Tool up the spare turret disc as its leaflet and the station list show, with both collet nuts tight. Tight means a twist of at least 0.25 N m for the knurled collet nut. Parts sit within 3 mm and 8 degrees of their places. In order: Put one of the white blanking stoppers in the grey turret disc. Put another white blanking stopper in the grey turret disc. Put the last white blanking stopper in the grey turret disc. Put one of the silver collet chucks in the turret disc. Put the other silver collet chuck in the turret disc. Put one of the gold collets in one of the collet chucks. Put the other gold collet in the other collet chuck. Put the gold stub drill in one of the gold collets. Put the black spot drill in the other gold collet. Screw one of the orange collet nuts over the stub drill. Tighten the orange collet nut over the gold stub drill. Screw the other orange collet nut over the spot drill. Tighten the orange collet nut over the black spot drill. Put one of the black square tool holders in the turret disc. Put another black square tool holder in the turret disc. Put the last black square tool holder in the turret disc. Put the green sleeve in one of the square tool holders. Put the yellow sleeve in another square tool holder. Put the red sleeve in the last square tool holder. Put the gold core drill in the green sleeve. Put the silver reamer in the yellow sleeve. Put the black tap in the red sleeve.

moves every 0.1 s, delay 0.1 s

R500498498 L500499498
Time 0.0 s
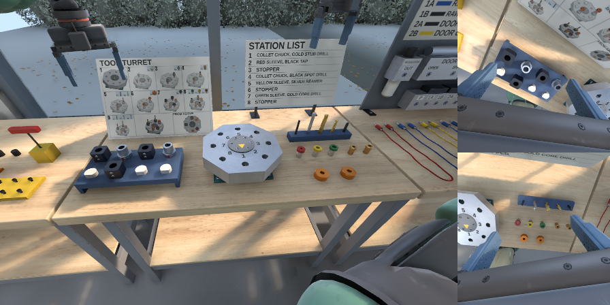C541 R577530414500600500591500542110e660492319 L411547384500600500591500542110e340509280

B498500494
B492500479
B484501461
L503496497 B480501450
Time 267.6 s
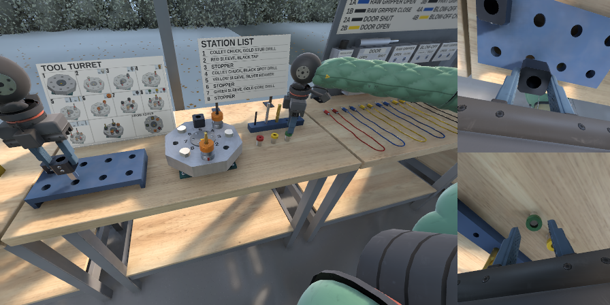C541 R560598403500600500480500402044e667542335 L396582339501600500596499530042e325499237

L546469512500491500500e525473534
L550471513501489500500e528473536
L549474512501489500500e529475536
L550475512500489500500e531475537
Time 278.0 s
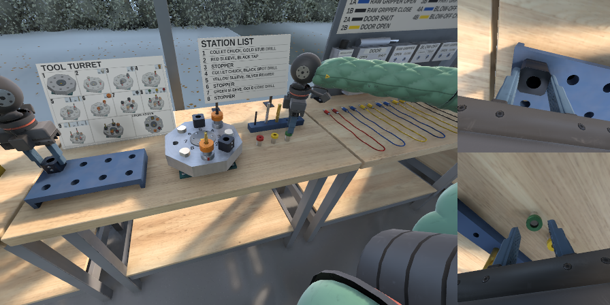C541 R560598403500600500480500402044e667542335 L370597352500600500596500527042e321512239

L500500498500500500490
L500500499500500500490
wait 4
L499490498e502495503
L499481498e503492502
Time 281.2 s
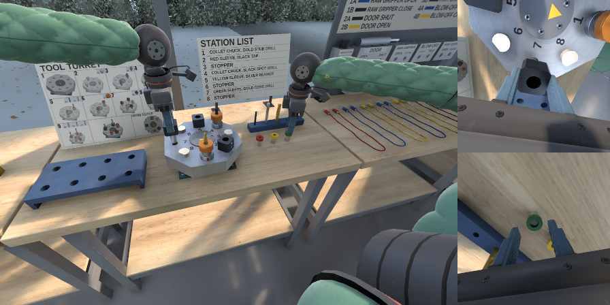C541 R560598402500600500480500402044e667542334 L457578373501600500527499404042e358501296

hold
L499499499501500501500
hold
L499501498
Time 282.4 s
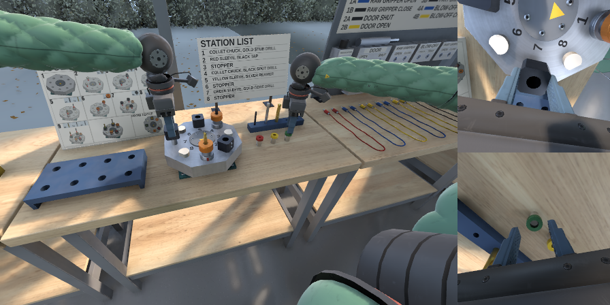C541 R560598402500600500480500402044e666542334 L457582373500600500527500404042e358503297

L499502499
L499503499
L499503499
L499503499
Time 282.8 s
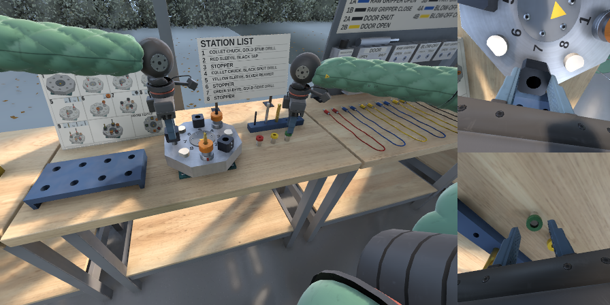C541 R560598402500600500480500402044e666542335 L457584373500600500527500404042e358504298

L499503499
L500503499
L500502499
L499502499e504503505
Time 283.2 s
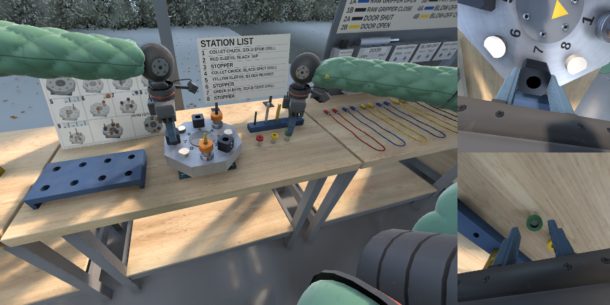C541 R560598402500600500480500402044e666542335 L457587373500600500527500404042e358505298

L499503499e504503505
L499503499
L499502499
L499500499
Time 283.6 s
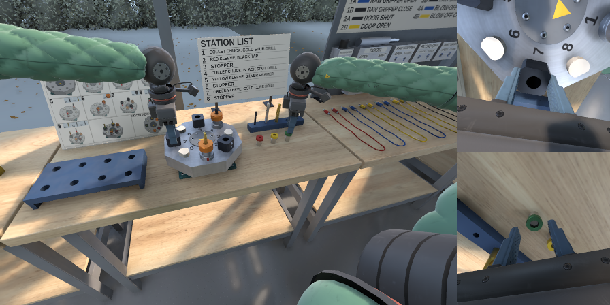C541 R560598402500600500480500402044e667542334 L457589373500600500527500404042e358505299

hold
hold
R500498499500490500500 L499500499501500500510
R500498499500480500500 L499500499501500500509
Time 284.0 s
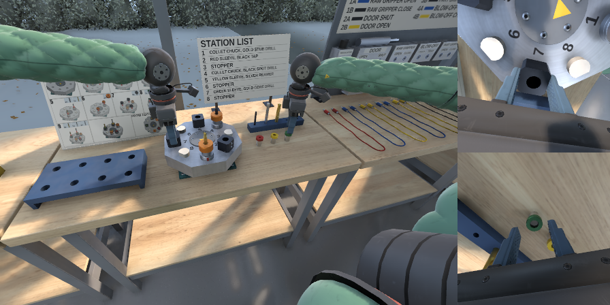C541 R560598402500600500480500402044e666542335 L457589373500600500527500404042e358506299

R500498499501470500500 L499499499
R499498498501464500500 L499497499
R499498498500461500500 L500488499
R499498498500461500500e498496503 L497477497
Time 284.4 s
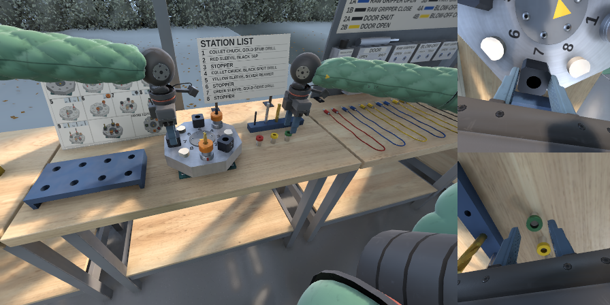C541 R560598402500600500525500403044e667542334 L457589373500600500527500404051e358506299

R500497499500460500500 L485469491
R500497498500461500500 L470467484500500500500e481490475
R499498498500462500500 L457472479e473494467
R499498498500461500500 L450477476e469497462
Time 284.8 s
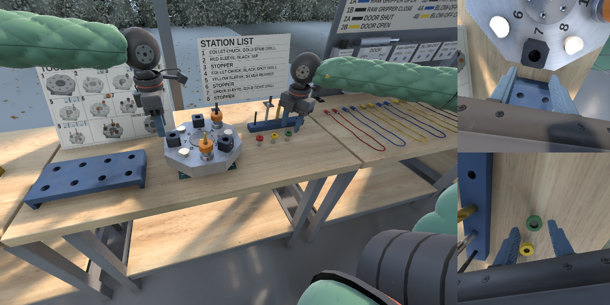C541 R560598402500600500573500431044e666542334 L449577369500600501527501404051e353501292

R500498499500461500500 L449484475e469502461
R500499499500461500500 L449486474e469506460
R500499499501463500500 L449489474e471508460
R500498499501467500500 L448491475e472508458
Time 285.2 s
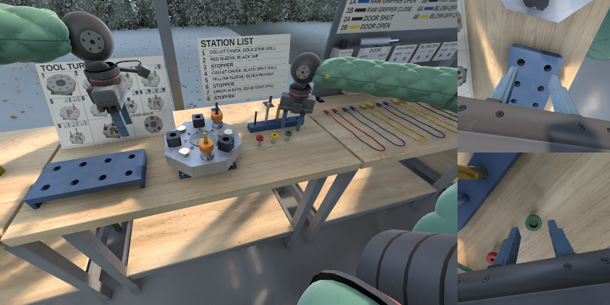C541 R560598402500600500598500480044e667542335 L429571359500600501527501404051e340501273

R500498499500474500500 L450495475e475510460
R500498499500482499500 L453497477e478512463
R500498499500491499500 L466502483
L478506489
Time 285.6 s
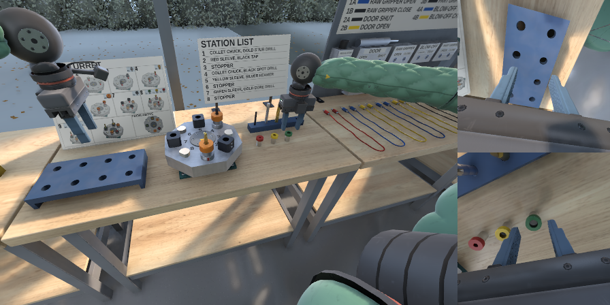C541 R560598402500600500599500513044e667542335 L409569350500600501527501404051e329504255

L490505495
hold
hold
L500499498
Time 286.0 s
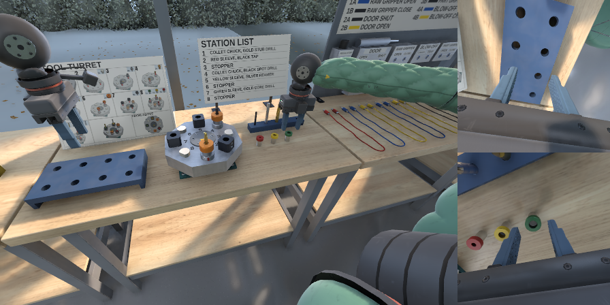C541 R560598403500600500599500514044e667542335 L405571348500600501527501404051e326507250

hold
hold
R499504499500495500500
R499511499500491500500
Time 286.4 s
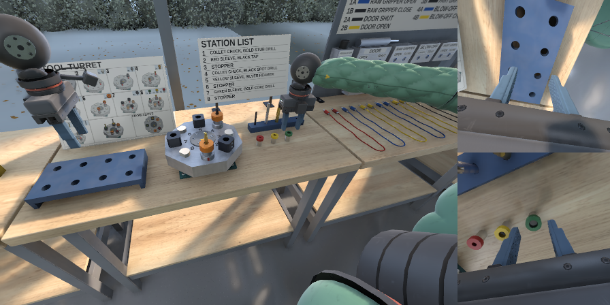C541 R560598402500600500599500514044e667542335 L405571348500600501527501404051e326507250

R500514499500492500500
R500511498
R499506498
hold
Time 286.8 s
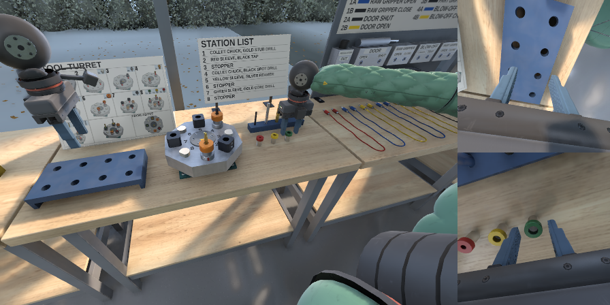C541 R560604402500600500597500523044e667543335 L405571348500600501527501404051e326507250

hold
R500498499501500500460
R500499499501500500460
R500499499500500500460
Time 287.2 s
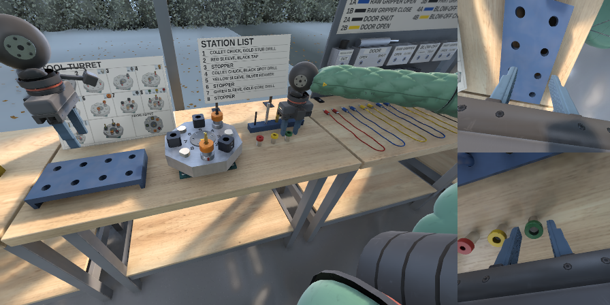C541 R560604402500600500597500523030e667543335 L405571348500600501527501404051e326507250

hold
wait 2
R500496499
R499492499
R492478497
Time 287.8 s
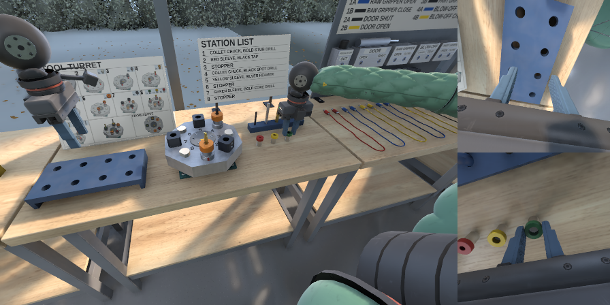C541 R560604402500600500597500523027e667543335 L405571348500600501527501404051e326507250

R483465494
R470459490e483475520
R460463487e475470527
R453468486e471468530
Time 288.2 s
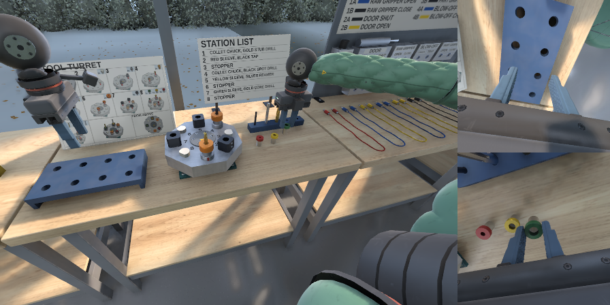C541 R554593401500600500597500523027e664539338 L405571348500600501527501404051e325507250

R450474485e468469531
R450477485e466468530
R448479484e462468531
R447482484e460469530
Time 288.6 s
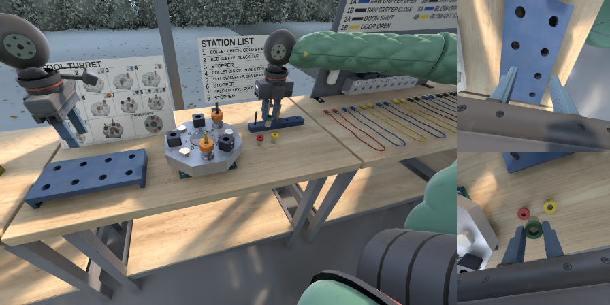C541 R534582395501600500597499523027e652526350 L406571348500600500527500404051e326507250

R445484483e455472531
R445485483e451473530
R445487484e450474528
R445488484e448475526
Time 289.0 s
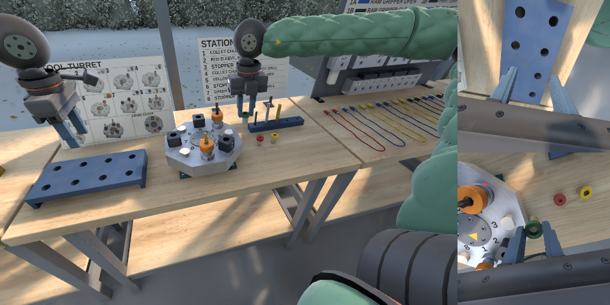C541 R513576389501600500597499523027e636514361 L406571348500600501527501404051e326507250

R446489484e448478524
R445491483e445479523
R444492483e442481522
R444495483e442484520
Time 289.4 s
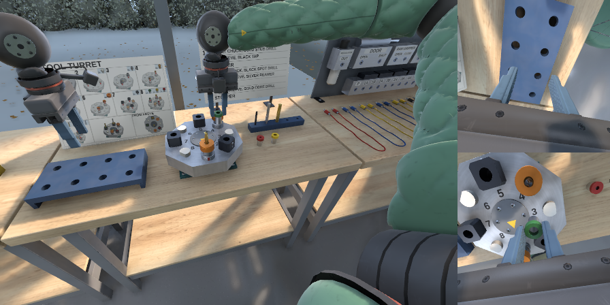C541 R491572382501600500597499523027e615503370 L406571348500600501527501404051e326507250

R445497483e442487518
R449500485e445491515
R453503486e448494513
R467507490
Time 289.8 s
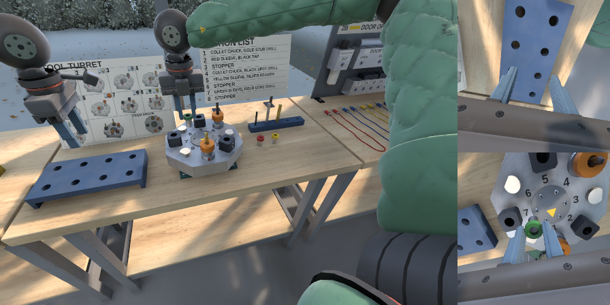C541 R468571376501600500597499523027e593496376 L406571348500600501527501404051e327507250

R480509493
R493506497
R499501499
hold
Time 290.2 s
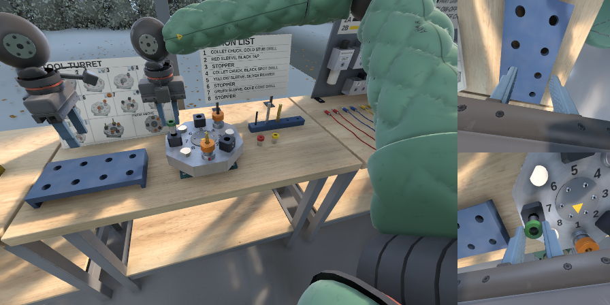C541 R459575373501600500597499523027e583496378 L406571348500600501527501404051e327507250

hold
hold
hold
R502499500
R503499500
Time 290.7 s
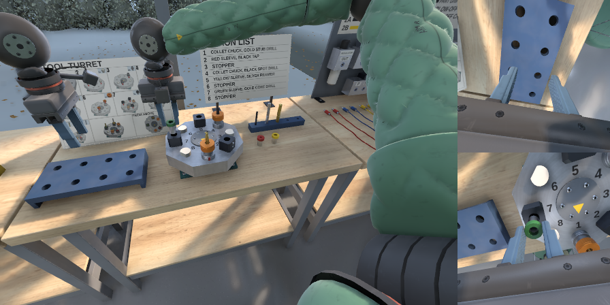C541 R458575373500600500597500523027e582496378 L406571348500600501527501404051e327507250

hold
hold
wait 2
R501500499
R501501499
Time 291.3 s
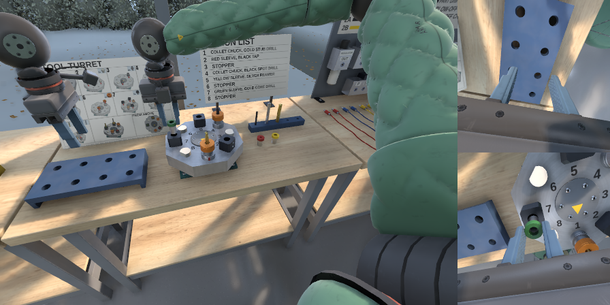C541 R459575373500600500597500523027e583496378 L406571348500600501527501404051e327507250

R501502499501500501500
R500503499
R501504499
R501504499
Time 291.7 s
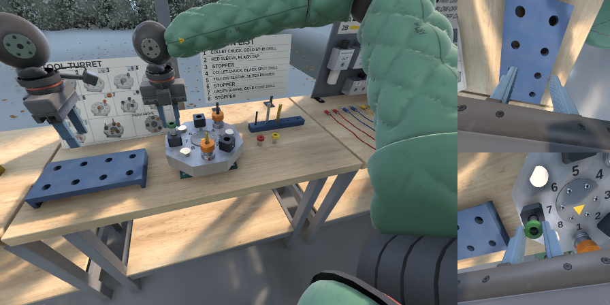C541 R459576373499600501597500523027e583497379 L406571348500600501527501404051e327507250

R501504500
R501504499
R501504499
R501504499
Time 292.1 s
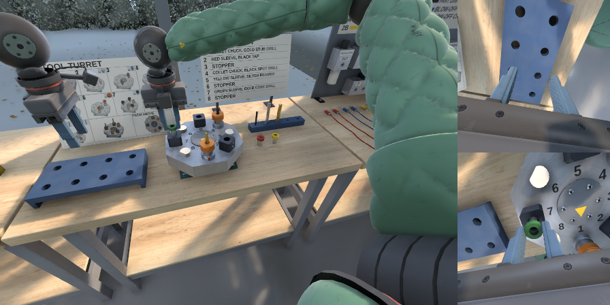C541 R459579373500600501597500523027e583498379 L406571348500600501527501404051e327507250

R501504499
R501504499
R501504499e494503503
R501504499e494503503
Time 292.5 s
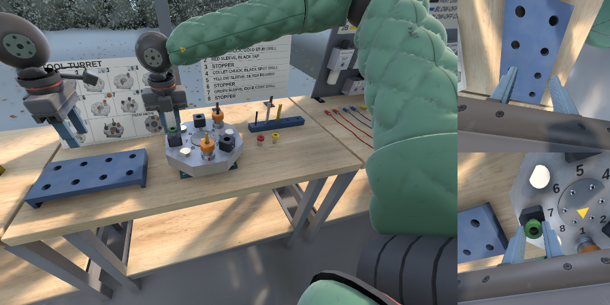C541 R459581373500600501597500523027e582499380 L406571348500600501527501404051e327507250

R501503499e495504503
R501504500e495506503
R501504500
R501503499
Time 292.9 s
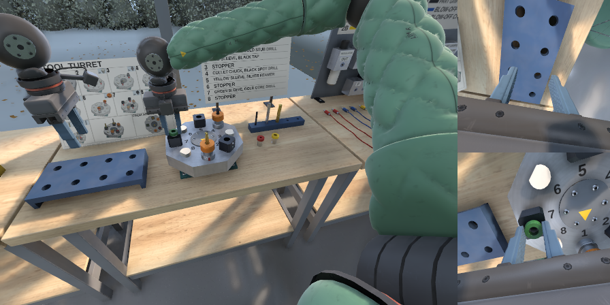C541 R459583373500600501597500523027e582499380 L406571348500600501527501404051e327507250

R501501499
R501500499
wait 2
R501499499500500500510
hold
